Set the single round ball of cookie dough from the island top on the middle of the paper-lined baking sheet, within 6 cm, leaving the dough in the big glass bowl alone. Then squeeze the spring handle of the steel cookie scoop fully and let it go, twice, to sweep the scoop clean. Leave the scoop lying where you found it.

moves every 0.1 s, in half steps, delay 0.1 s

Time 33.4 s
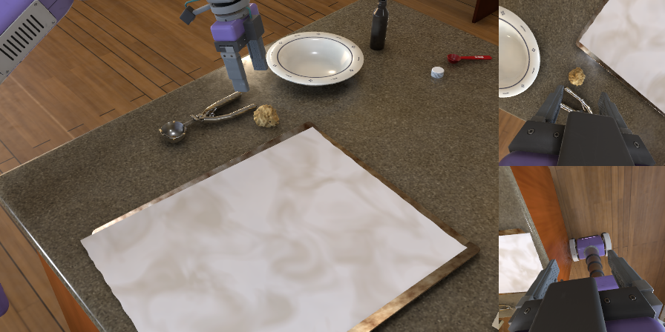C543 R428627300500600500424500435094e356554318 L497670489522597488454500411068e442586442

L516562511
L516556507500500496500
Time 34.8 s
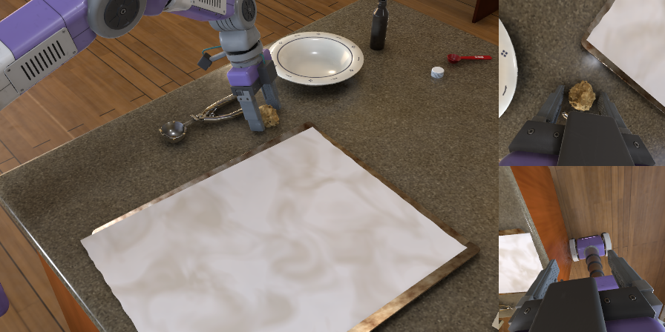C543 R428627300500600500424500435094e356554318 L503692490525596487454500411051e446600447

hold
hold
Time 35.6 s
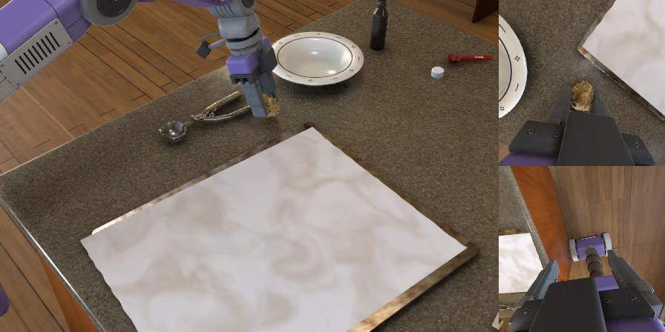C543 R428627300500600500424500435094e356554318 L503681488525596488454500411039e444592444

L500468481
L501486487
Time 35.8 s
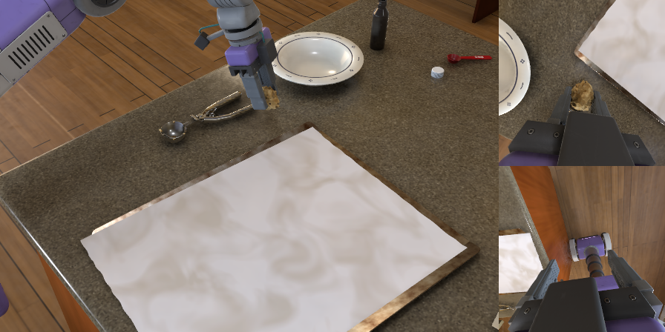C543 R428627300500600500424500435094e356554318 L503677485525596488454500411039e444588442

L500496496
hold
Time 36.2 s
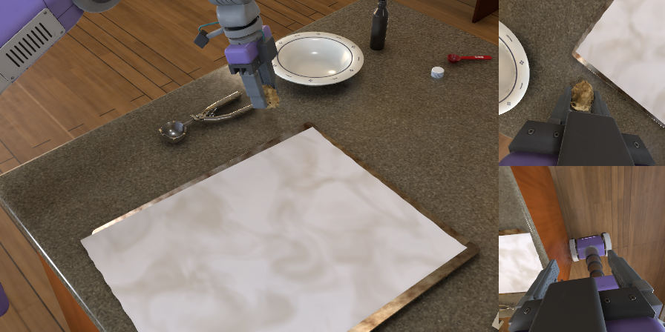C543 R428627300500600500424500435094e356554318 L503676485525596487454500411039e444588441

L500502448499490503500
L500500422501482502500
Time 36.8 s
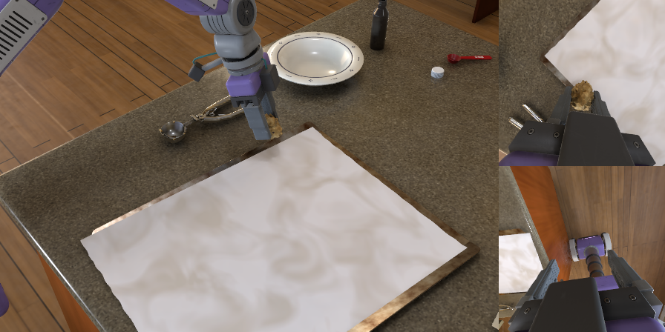C543 R428627300500600500424500435094e356554318 L503677457525596493474500403039e442572426

L499500394500478504500
L501500393500478504500
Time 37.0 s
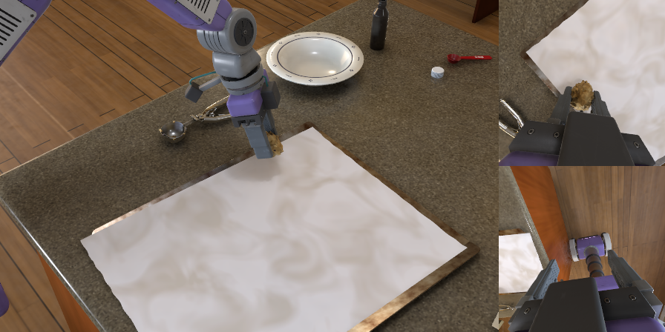C543 R428627300500600500424500435094e356554318 L503677445525597496483500401039e441569420

L500502391499476503500
L498502392499476503500
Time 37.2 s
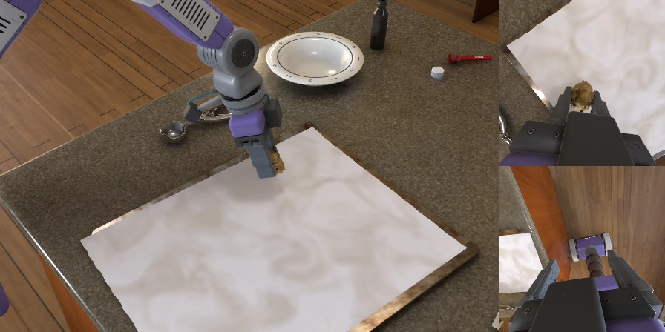C543 R428627300500600500424500435094e356554318 L503677433524597498492500400039e441566414

L499504394499476503500
L500516398501478502500
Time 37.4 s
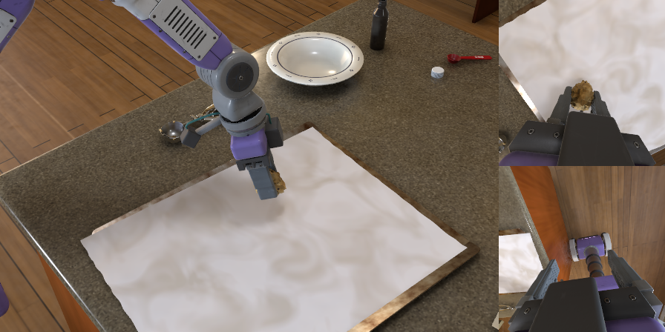C543 R428627300500600500424500435094e356554318 L503677421523597500501499400039e441564407

L500530410501482502500
L499542439
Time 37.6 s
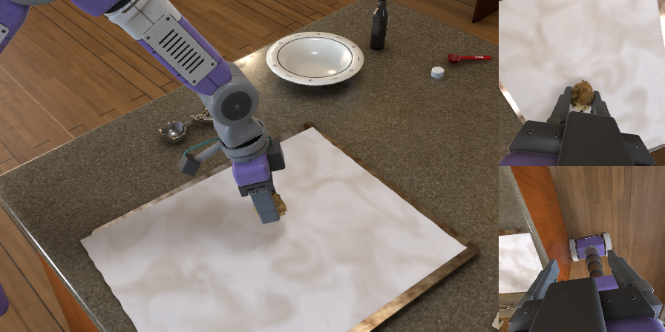C543 R428627300500600500424500435094e356554318 L503681411523597502508500400039e443565399

L500546469
L500540488
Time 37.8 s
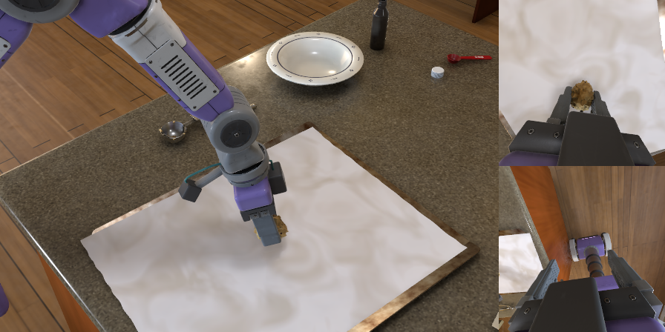C543 R428627300500600500424500435094e356554318 L503686407522597502509500400039e446568397

L500530496500500500527
L499516498
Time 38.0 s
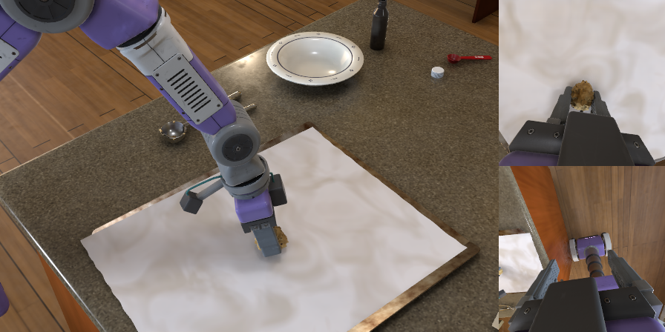C543 R428627301500600500424500435094e356554318 L502690407522597502509500400039e448570397

hold
hold
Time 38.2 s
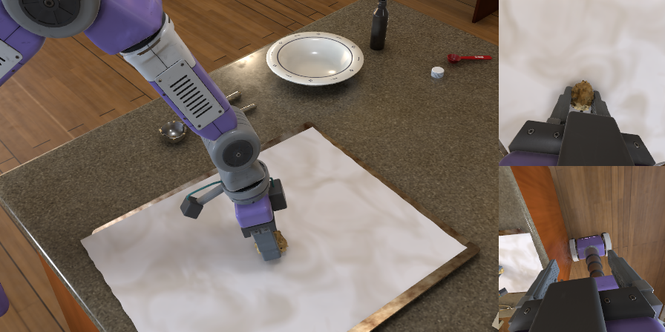C543 R428627300500600500424500435094e356554318 L503690406522597502509500400050e448571397

hold
hold
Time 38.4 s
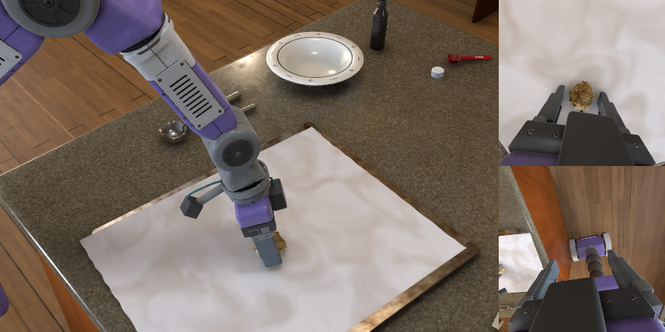C543 R428627300500600500424500435094e356554318 L503690406522597502509500400066e448571397

hold
hold
L497478499
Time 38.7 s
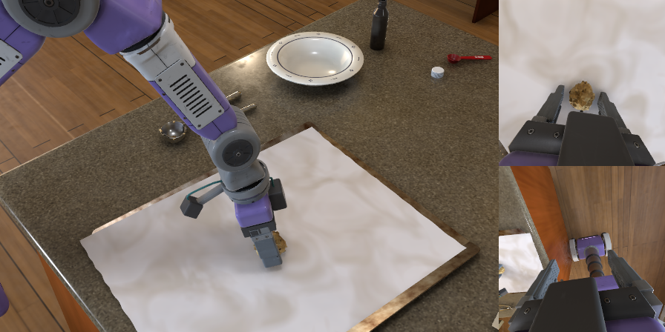C543 R428627300500600500424500435094e356554318 L502690406522597502509500400066e448571397

L494452502
L490428504
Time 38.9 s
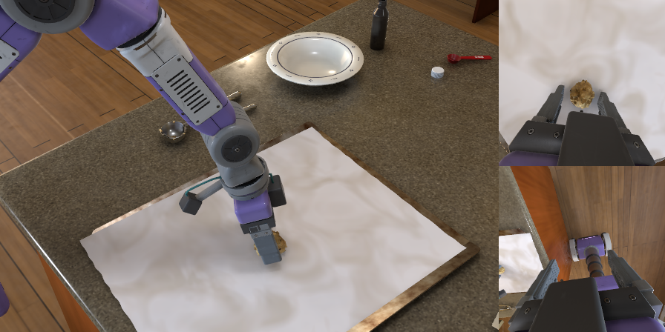C543 R428627300500600500424500435094e356554318 L502685407522597502509500400066e445567397

L487416513498498501500
L486432545498490504500
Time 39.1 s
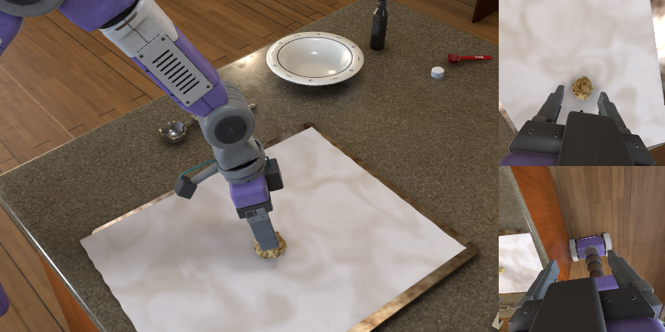C543 R428627300500600500424500435094e356554318 L500675408522597502510500400066e439562398

L484458579499484506500
L484480598497482507500
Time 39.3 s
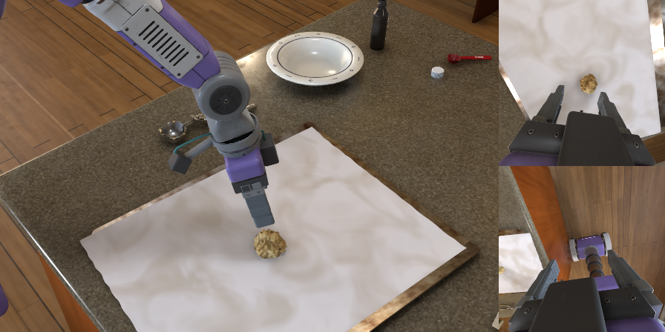C543 R428627300500600500424500435094e356554318 L499670416520598503516499401066e436559402

L486494601497480507522
L486498601497480507500
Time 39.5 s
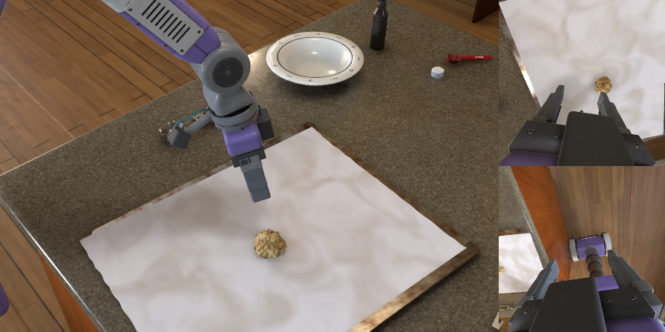C543 R428627301500600500424500435094e356554318 L497669427518598503523498403066e436560406

L484498602497482507500
L483496605497482507500
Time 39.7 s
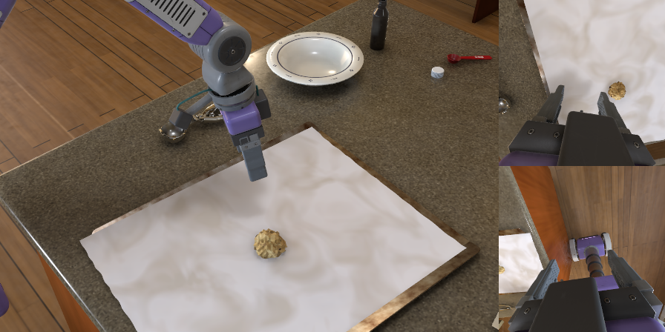C543 R428627300500600500424500435094e356554318 L495669439515599502530498405069e438562409

L484496602498480508500
L483498601498480508500e527530523
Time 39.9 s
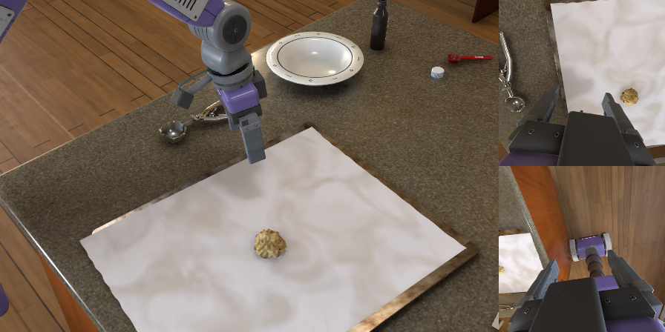C543 R428627301500600500424500435094e356554318 L493669450511599502537498407088e440564413

L485498599499480506500
L486498601499482506500
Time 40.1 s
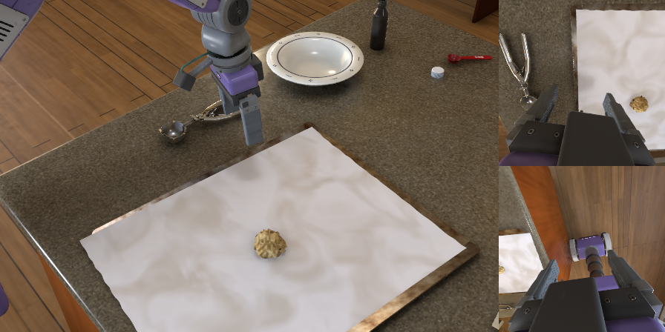C543 R428627300500600500424500435094e356554318 L491668461509600502544498410088e443568416

L484498602497482507500
L482498603497480507500
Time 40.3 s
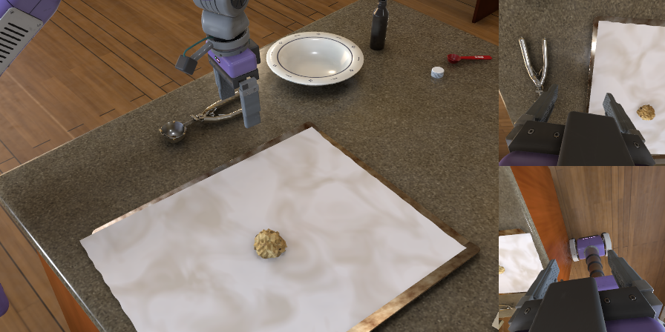C543 R428627300500600500424500435094e356554318 L490668473506600502550498414088e445573421

L483496601499480506500
L485496597499482506500
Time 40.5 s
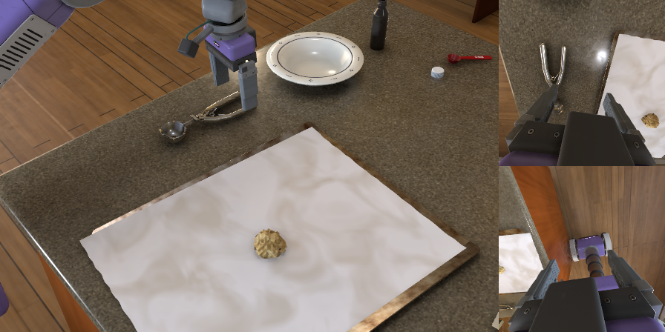C543 R428627300500600500424500435094e356554318 L488668484504600501557499418088e447579426

L487498588499484506500
L489500566498488504500
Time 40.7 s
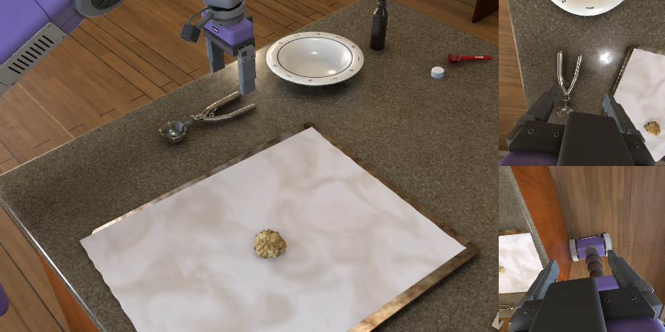C543 R428627300500600500424500435094e356554318 L486667494501600500562500422088e448586433

L494500539499492503500
L497500521
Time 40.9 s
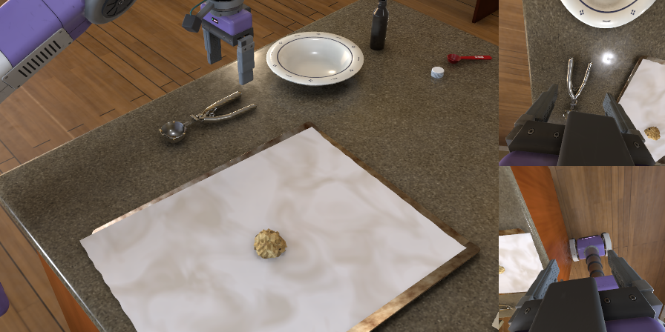C543 R428627301500600500424500435094e356554318 L486667499500600500565500424088e448590437

L499500510500498500500
hold
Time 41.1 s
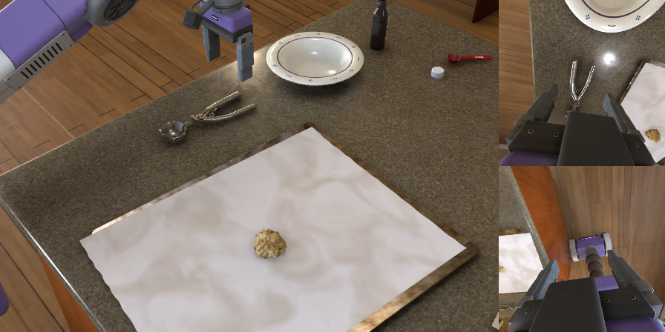C543 R428627300500600500424500435094e356554318 L485667500500600499565500424088e448591438

L499500503
hold
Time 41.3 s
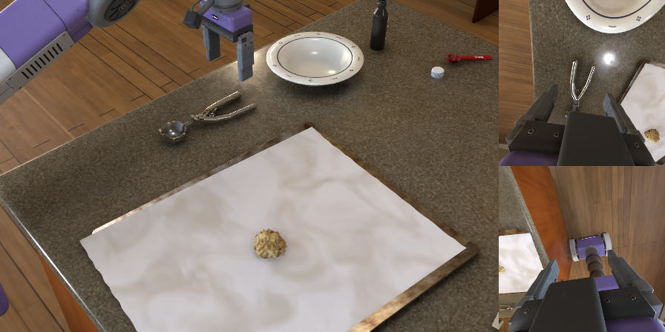C543 R428627301500600500424500435094e356554318 L485668500500600499565500424088e448591438

hold
L503518501
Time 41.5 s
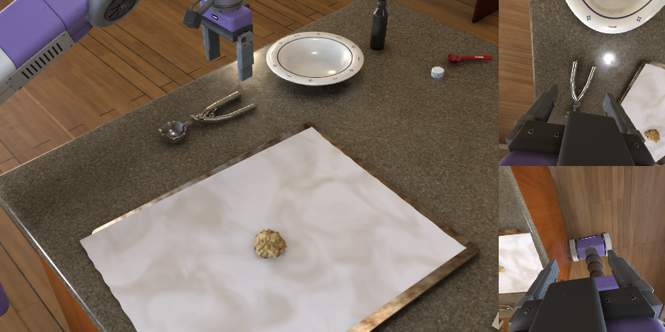C543 R428627300500600500424500435094e356554318 L485667500500600499565500424088e448591438

L505538504
L509556506500498500500
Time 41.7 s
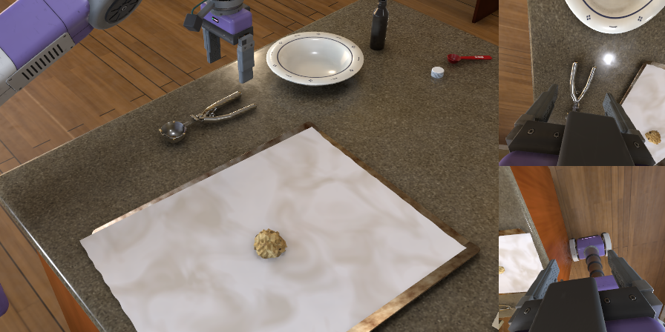C543 R428627300500600500424500435094e356554318 L486671501500600499565500424088e449593439

L509564506
L507560503
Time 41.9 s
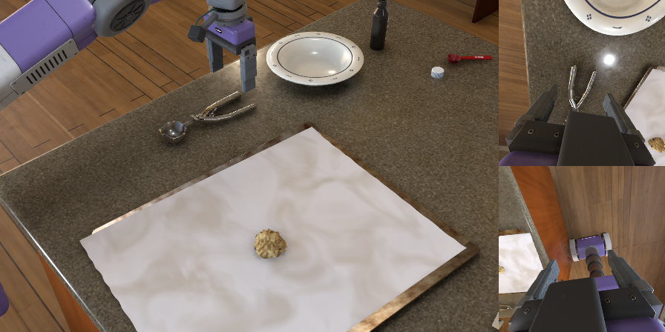C543 R428627300500600500424500435094e356554318 L487679501500600499566500425088e450598440

L504548502
L504542502
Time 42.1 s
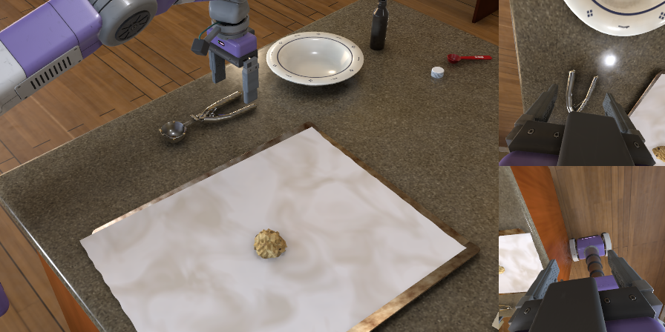C543 R428627300500600500424500435094e356554318 L487684502500600499566500425088e451602441

L501540502
L500536500
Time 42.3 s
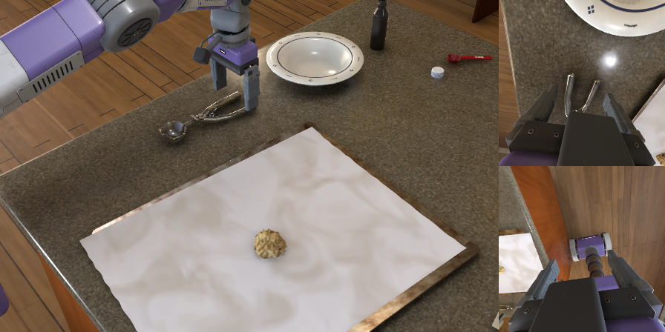C543 R428627300500600500424500435094e356554318 L487689502500600499566500425088e451604442

L500528500
L500514500
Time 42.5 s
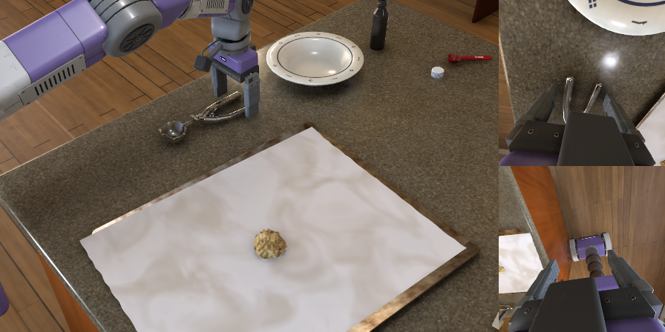C543 R428627300500600500424500435094e356554318 L488692502500600499566500425088e451606442

hold
L500500500
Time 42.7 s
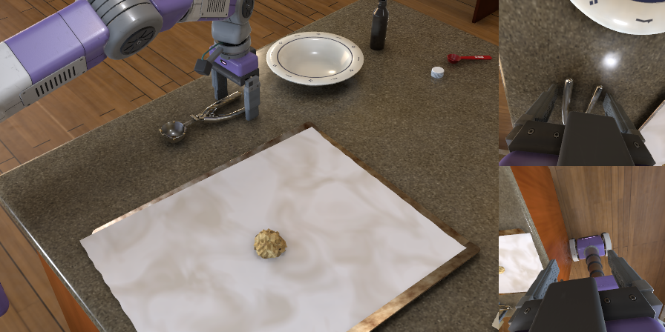C543 R428627300500600500424500435094e356554318 L488692502500600500566500425088e451606442

L500500500500500500460
L500500500500500500460
L500500500500500500460
hold
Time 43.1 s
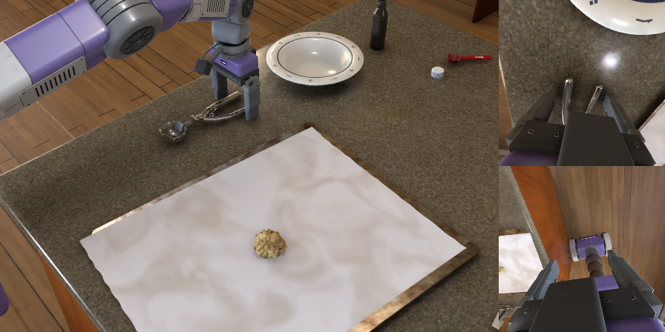C543 R428627300500600500424500435094e356554318 L488692502500600500566500425081e451606442

L500500500500500500460
L500500500500500500490
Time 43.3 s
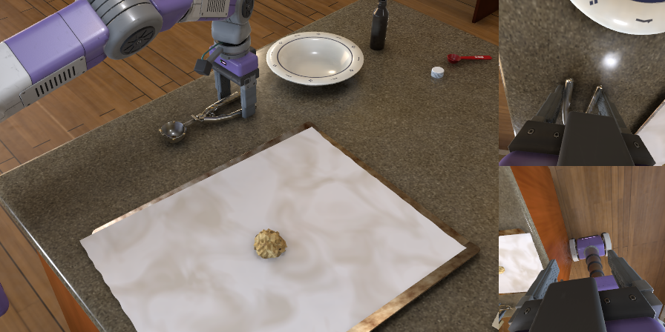C543 R428627300500600500424500435094e356554318 L488692502500600500566500425054e451606442

L500500500500500500490
L500502500500500500490
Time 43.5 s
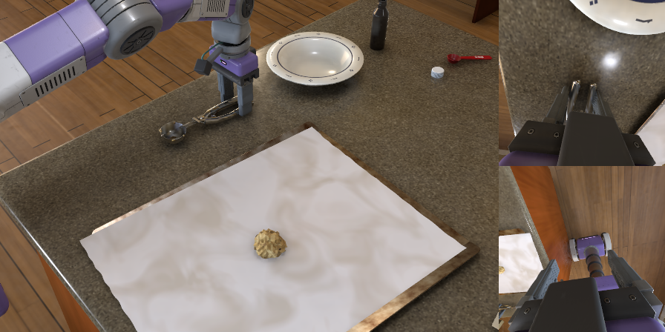C543 R428627300500600500424500435094e356554318 L488692502500600500566500425041e451606442

L500500500500500500530
hold
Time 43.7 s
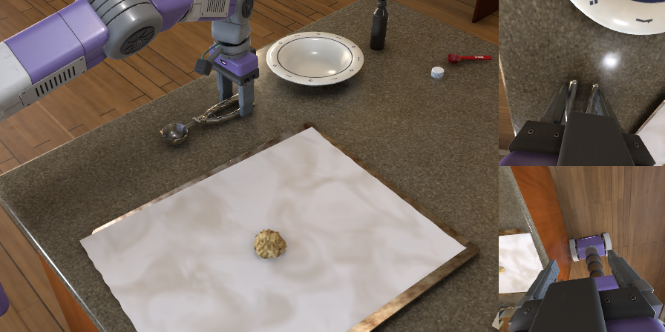C543 R428627300500600500424500435094e356554318 L488692502500600500566500425049e451607442

hold
hold
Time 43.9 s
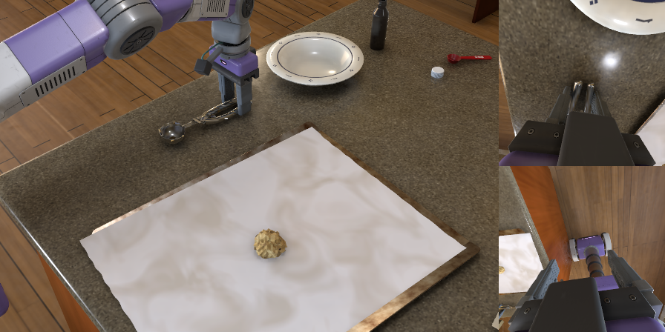C543 R428627300500600500424500435094e356554318 L487692502500600500566500425050e451606442

hold
L500500500
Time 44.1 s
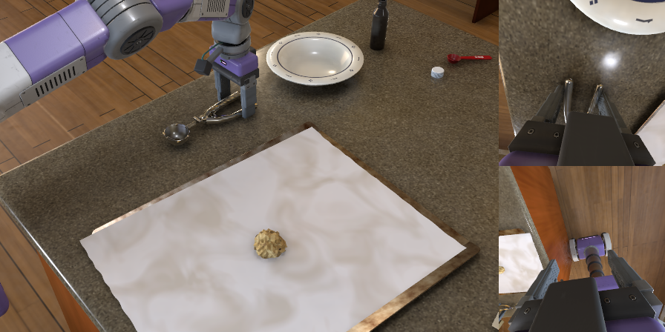C543 R428627300500600500424500435094e356554318 L488692502500600500566500425078e451606442

L500500500500500500460
L500500500500500500460
L500500500500500500460
hold
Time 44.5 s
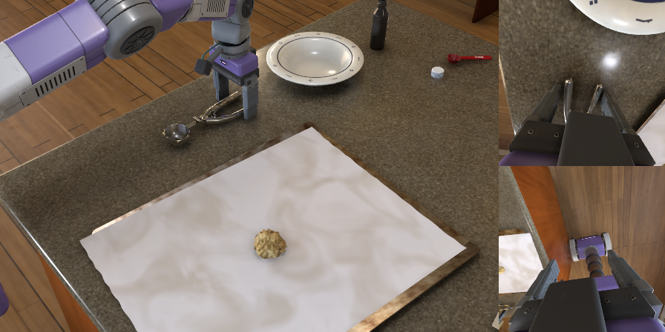C543 R428627300500600500424500435094e356554318 L488692502500600500566500425078e451606442

hold
L500500500500500500464
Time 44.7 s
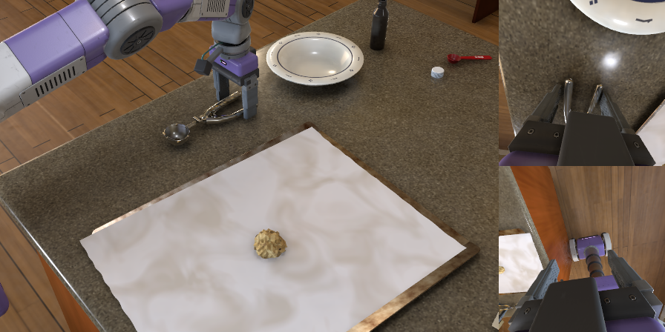C543 R428627300500600500424500435094e356554318 L488692502500600500566500425062e451606442

hold
hold
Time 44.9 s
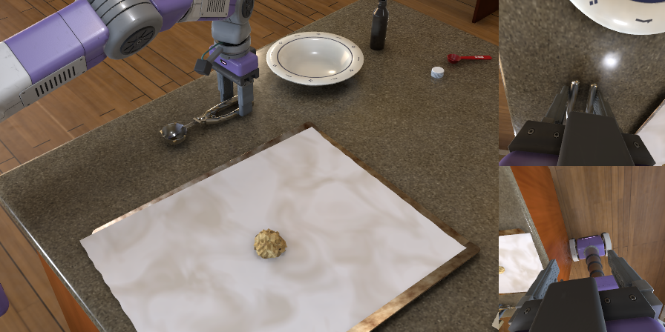C543 R428627300500600500424500435094e356554318 L488692502500600500566500425041e451606442

hold
hold
L500502500500500500539
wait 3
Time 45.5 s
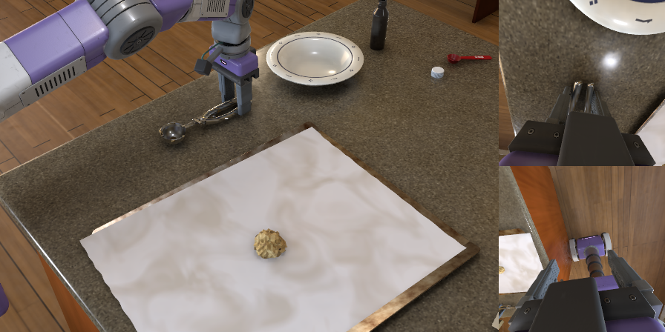C543 R428627300500600500424500435094e356554318 L488692502500600500566500425041e451606442

hold
hold
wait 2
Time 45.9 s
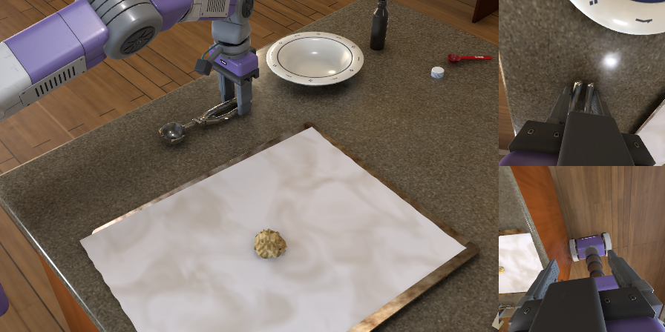C543 R428627300500600500424500435094e356554318 L488692502500600500566500425056e451607442

hold
hold
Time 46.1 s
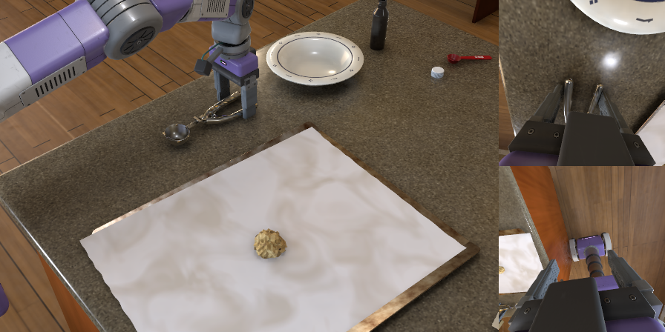C543 R428627300500600500424500435094e356554318 L488693502500600500566500425080e451607442

hold
hold
L500488500
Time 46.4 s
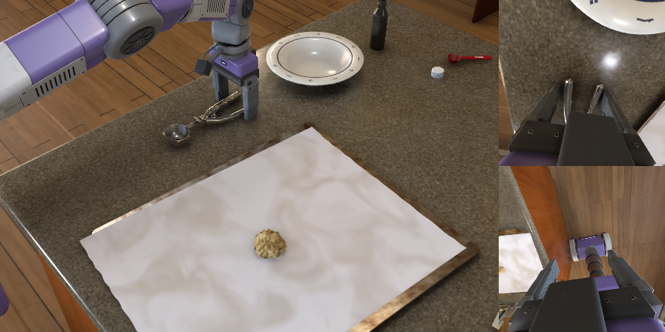C543 R428627300500600500424500435094e356554318 L488693502500600500566500425080e451607442

L500468500
L499446498
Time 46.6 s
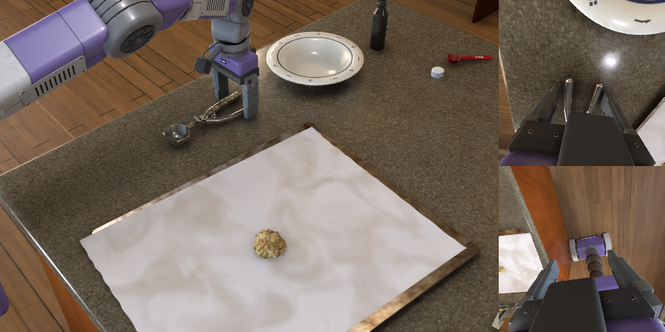C543 R428627301500600500424500435094e356554318 L488689502500600500566500425080e451604442

L495428496
L487418487500500500514e495440473
